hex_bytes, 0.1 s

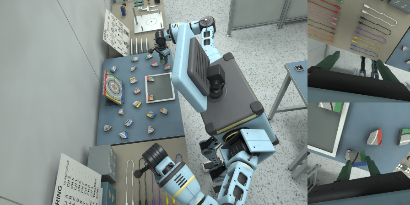R -111 1229 1261, 0 100 1, -63 -1 78, 43. L -112 985 330, 1 100 0, -19 0 98, 110. Base. Camera 2158, -12 80 58, 99 15 0

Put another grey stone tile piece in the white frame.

8656CB8167FF7FD9A3B10800800800800800800000800800800
